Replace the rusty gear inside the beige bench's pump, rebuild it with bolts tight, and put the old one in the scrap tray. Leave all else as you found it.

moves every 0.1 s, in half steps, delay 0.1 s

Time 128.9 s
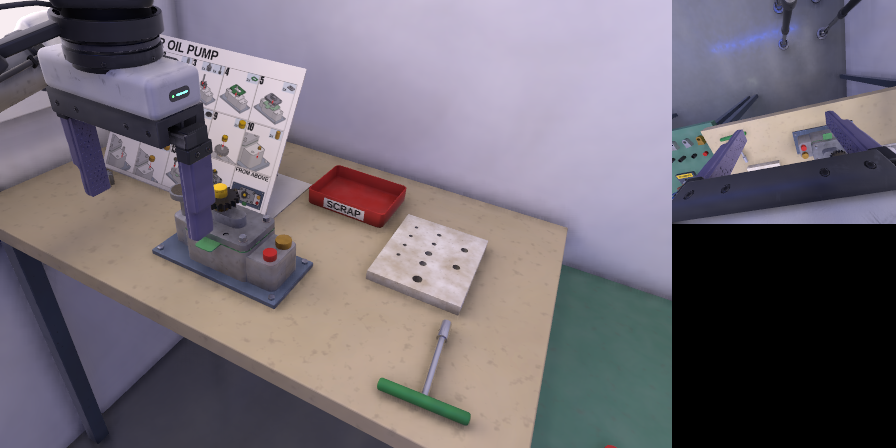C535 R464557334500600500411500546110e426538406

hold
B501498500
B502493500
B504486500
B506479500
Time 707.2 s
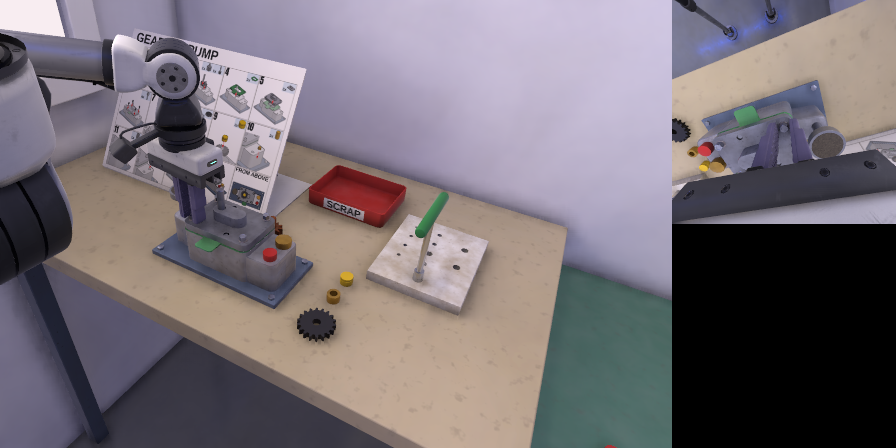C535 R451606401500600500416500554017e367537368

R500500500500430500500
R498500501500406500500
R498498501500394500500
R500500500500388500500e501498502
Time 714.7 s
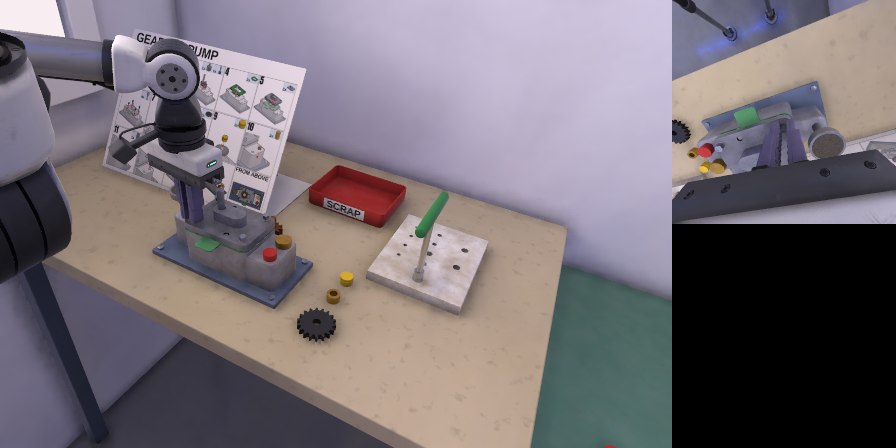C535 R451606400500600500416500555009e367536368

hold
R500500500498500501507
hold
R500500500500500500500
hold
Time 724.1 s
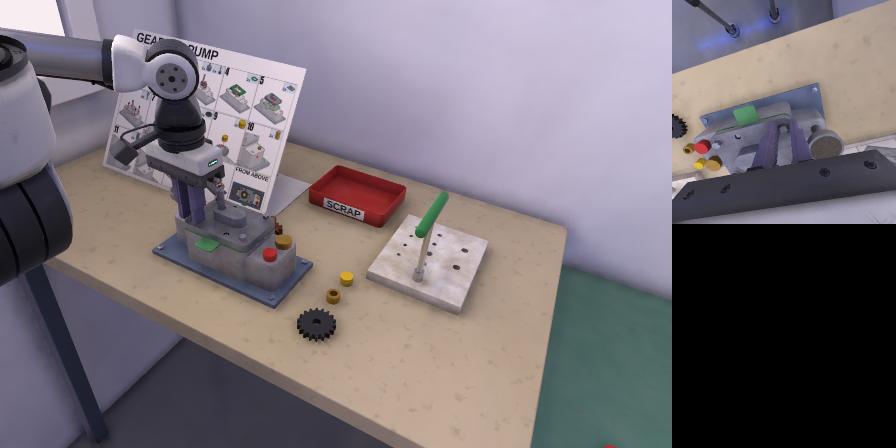C535 R451607401500600500411500546017e367536368

R500500500500394500500
R500500500500388500500
R502500499500388500500
R502500499500388500500e501498502
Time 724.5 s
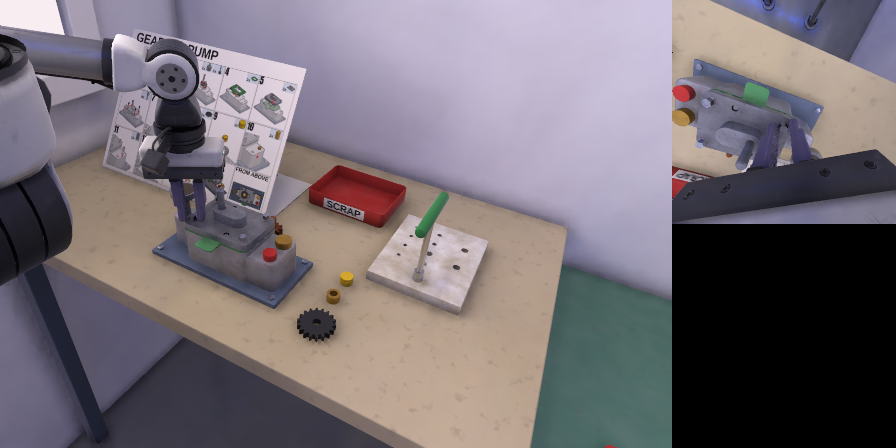C535 R451607401500600500402500479017e367534368

R500500500500388500500
R500500500500388500500
R500500500500386500500
R500500500500386500500
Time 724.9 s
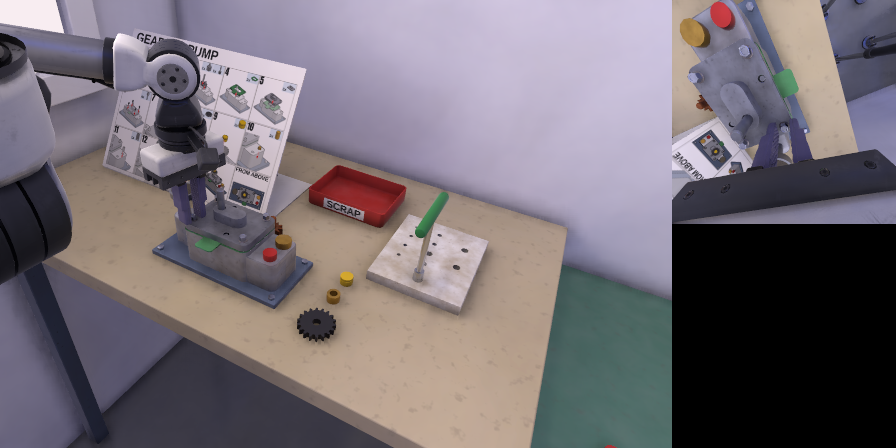C535 R451607401500600500446500416017e368533368

R500500500500388500500
R500500500500388500500
R500500500500388500500
R498498501500388500500e499494498
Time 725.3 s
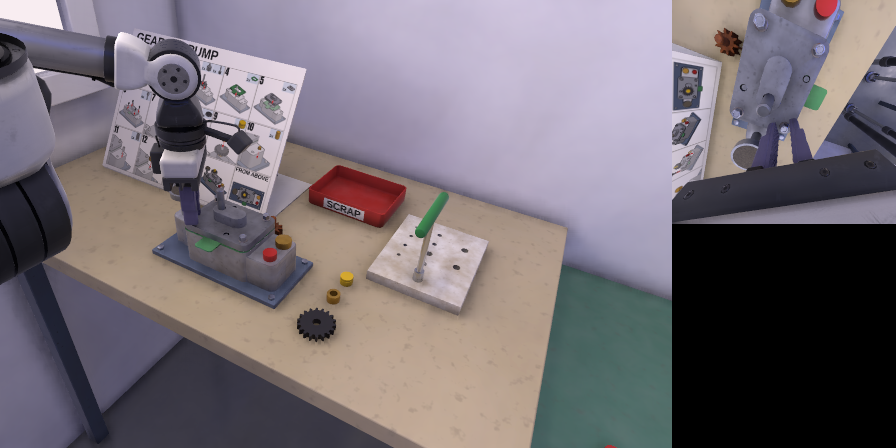C535 R451607401500600500522500403017e368530369

R498498501502388499500
R500500500502386499500
R500502500500386500500
R502500499500388500500
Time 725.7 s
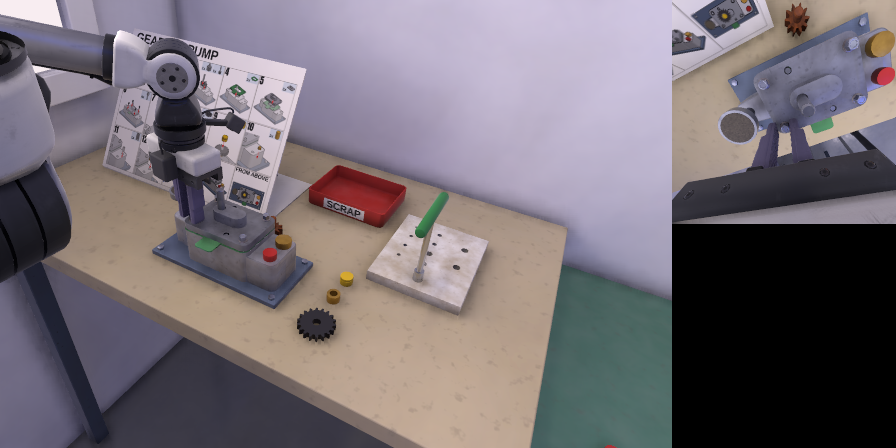C535 R451606401500600500585500448017e369529368

R500500500500388500500
R499500498500388500500
R499500498500388500500
R499500498500388500500e502492499
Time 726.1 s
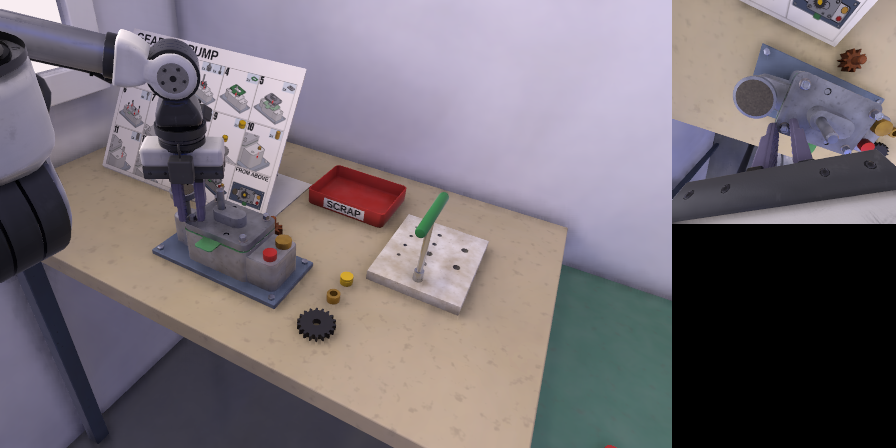C535 R451607401500600500599500514017e369526368

R502500499500386500500
R502500499500386500500
R500500500500394500500
R500500500500410500500
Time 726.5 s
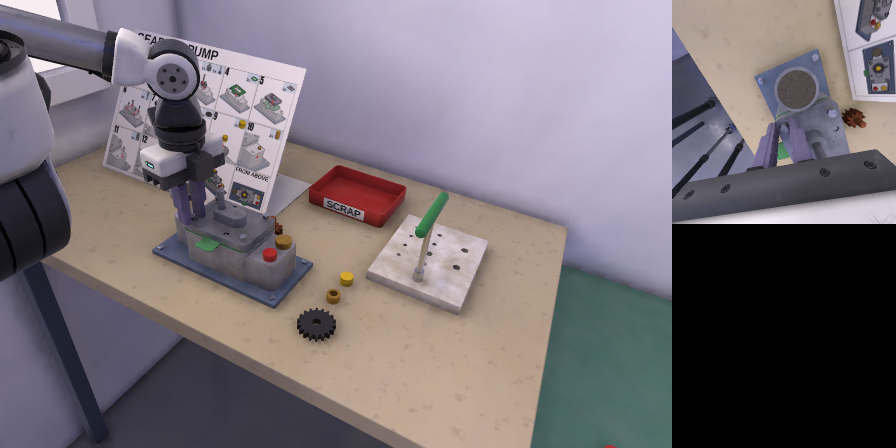C535 R451607400500600500551500586017e370523368

R498500501500434500500
R500500500500466500500
hold
R500500500
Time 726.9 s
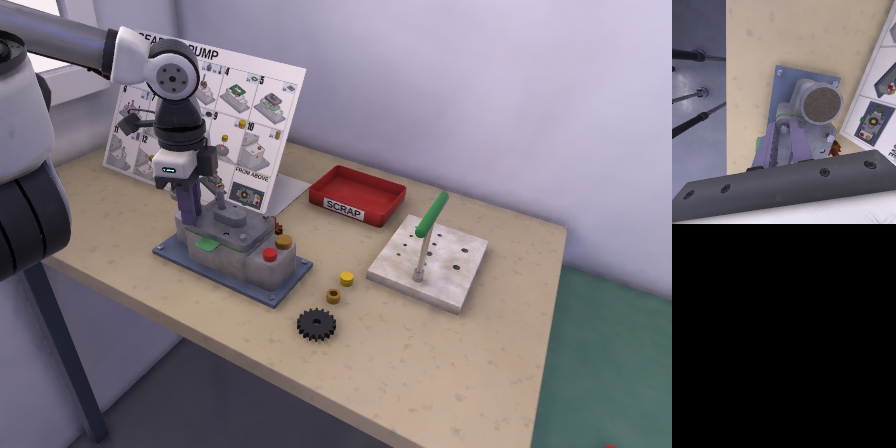C535 R451607400500600500505500600017e371521368

hold
R500500500500500500483
hold
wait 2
R500500500
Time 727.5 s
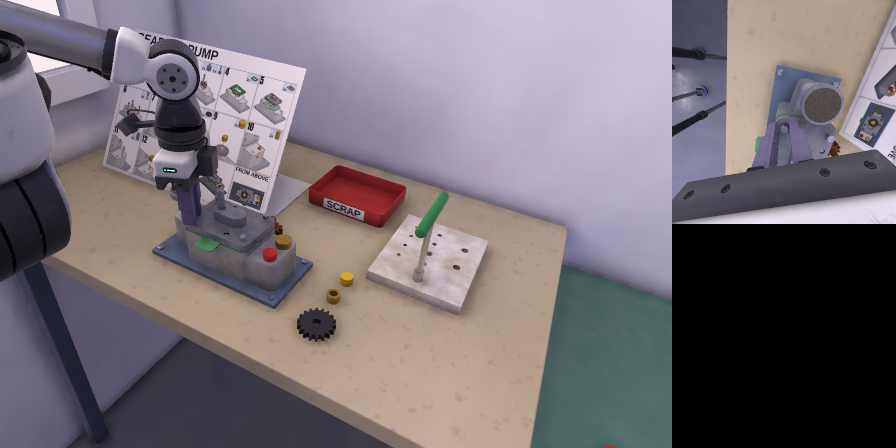C535 R451607400500600500505500600016e371521368

hold
R500500500500510500500
R500500500500536500500
R500500500500566500500
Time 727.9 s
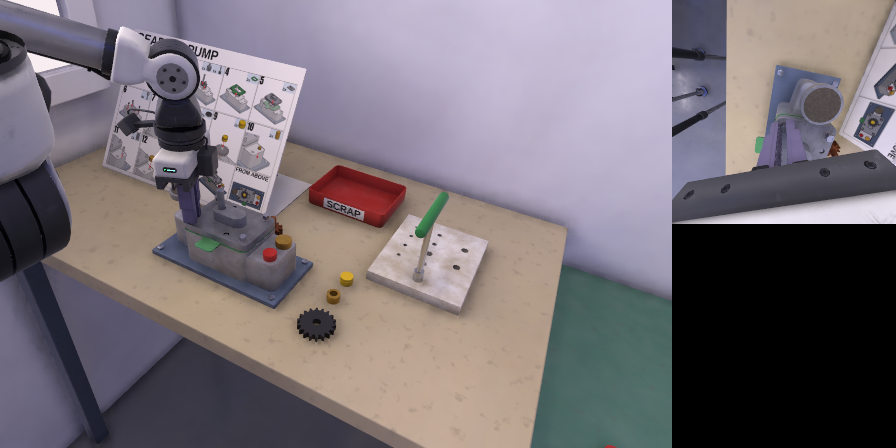C535 R451607400500600500507500600009e371521368

R500500500500592500500
R500500500500610500500e494520501
R500500500500618500500
R500500500500618500500
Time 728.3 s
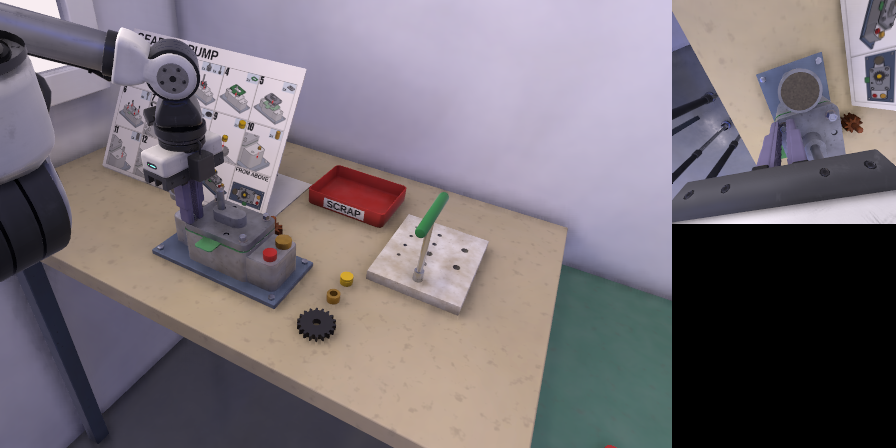C535 R451607401500600500553500585009e370523368

R500500500500618500500
R500500500500620500500
R500500500500620500500e498520501
R500500500500618500500
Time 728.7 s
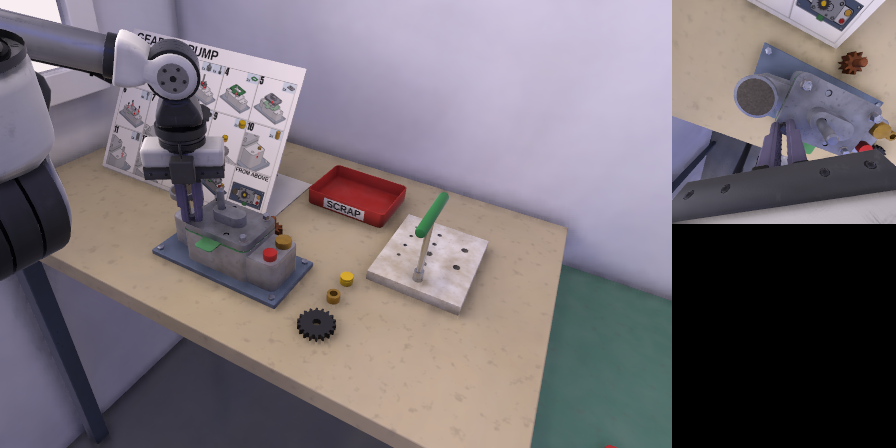C535 R451607401500600500600500507009e369526368

R500500500500618500500
R500500500500620500500
R498500501500620500500
R498500501500618500500
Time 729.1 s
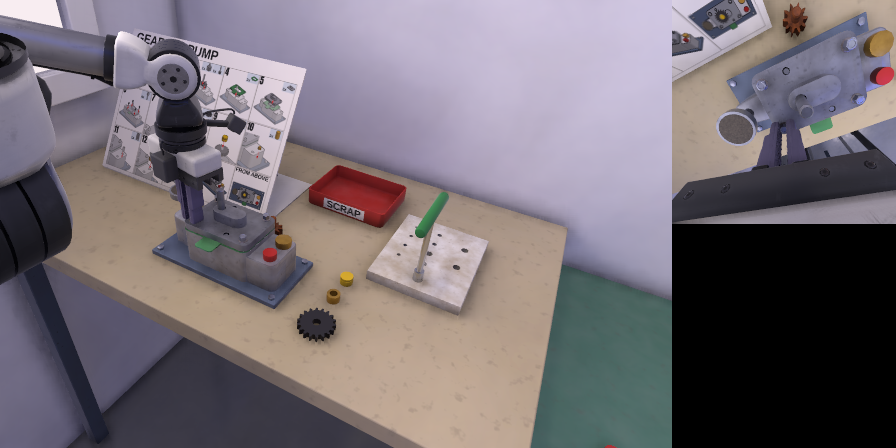C535 R451607401500600500572500431009e369529368

R498500501500618500500
R498502501500618500500
R498500501500614500500
R498502501500606500500
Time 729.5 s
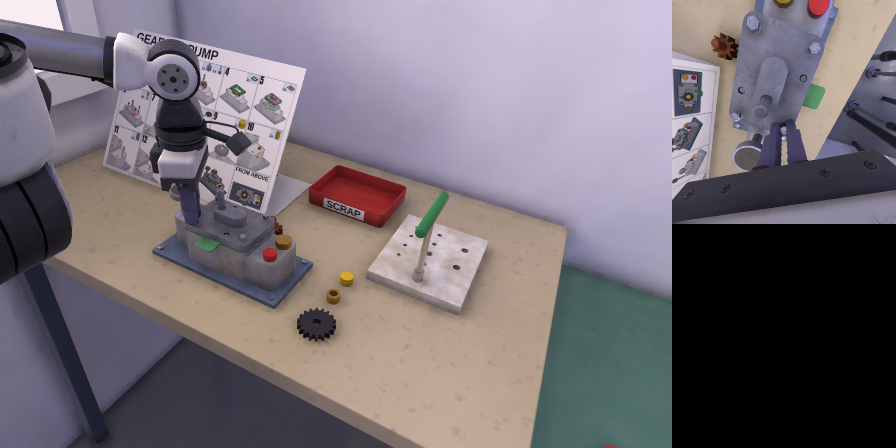C535 R451607401500600500497500400009e368531368

R498502501500594500500
R498502501500582500500
R498502501500570500500
R499502503500560500500e497512499
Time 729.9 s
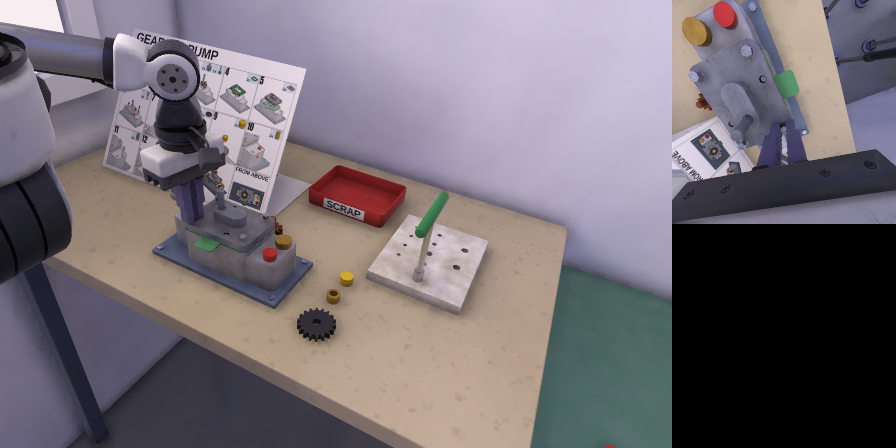C535 R451607401500600500435500424009e368533368

R499502503500550500500
R499500503500540500500
R499500503502534499500
R499502503502532499500
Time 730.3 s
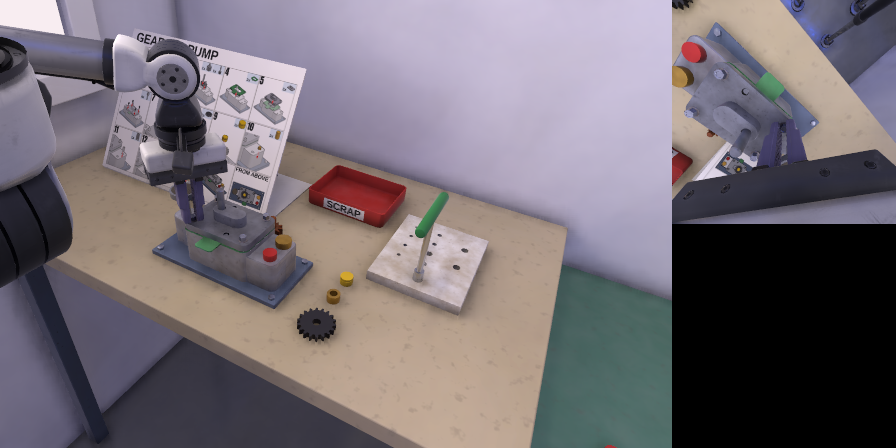C535 R451607400500600499412500453009e368534368

R499502503503530501500
R499502503501526502500
R499502503500518500500
R499502503500512500500
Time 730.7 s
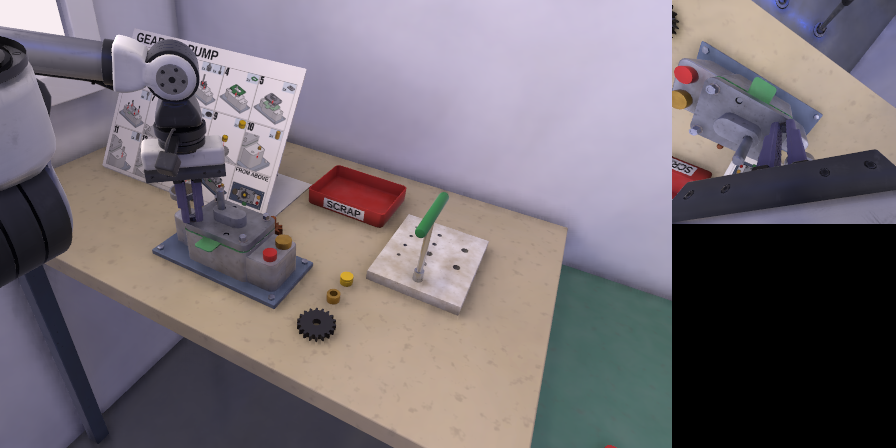C535 R451607400500600500404500472009e367535368

R501502502500510500500
R500500500500500500500
hold
hold
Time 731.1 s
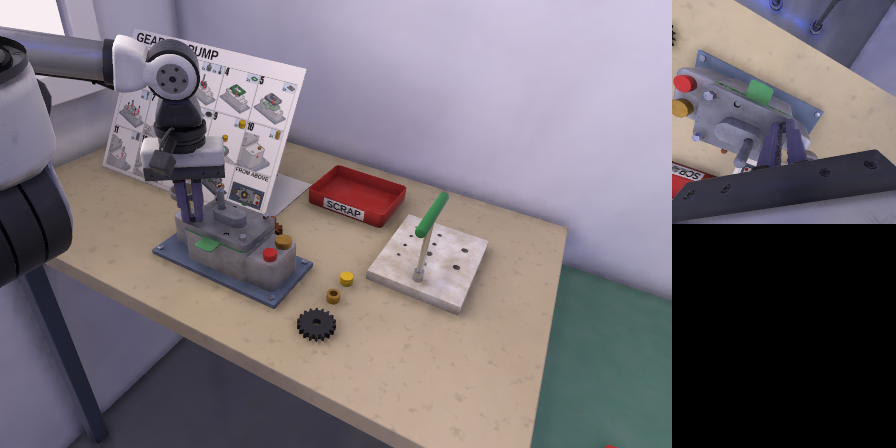C535 R451607400500600500403500477009e367535368

hold
hold
R500500500500500500514
R500500500500500500510
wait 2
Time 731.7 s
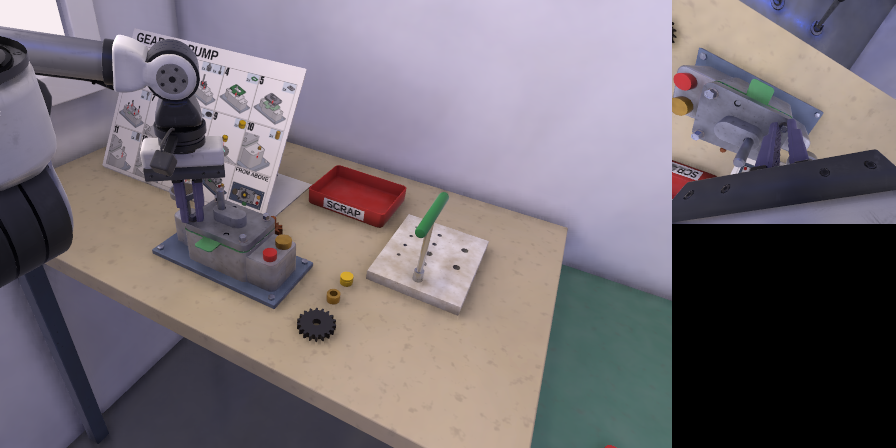C535 R451607401500600500403500476019e367535368

hold
hold
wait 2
R500496500
R500490500
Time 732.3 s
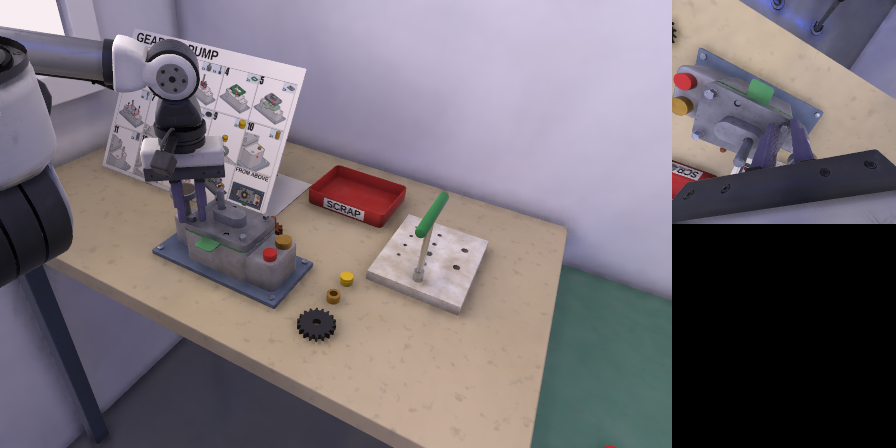C535 R451607400500600500403500476019e367535368

R500482500
R502474499500496500500
R501474502501478502500
R500476504501456502500
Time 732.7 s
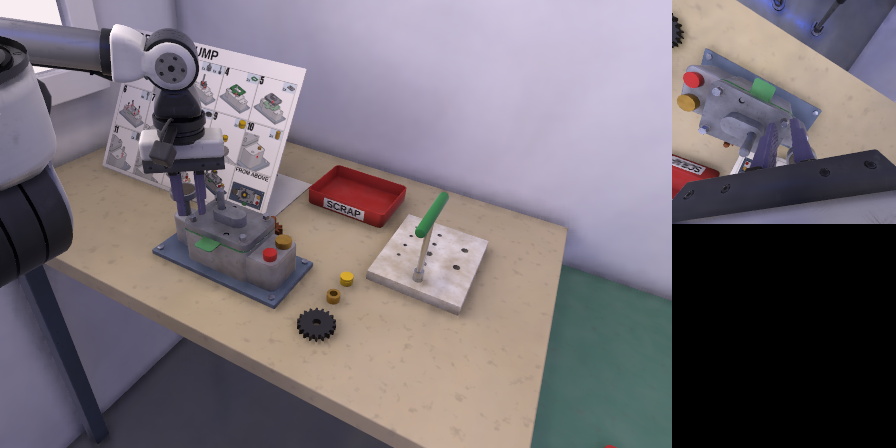C535 R451603400500600500403500474019e367533368

R499484510500430500500
R500492514499410498500
R500496514500400500500
R500498514500396500500
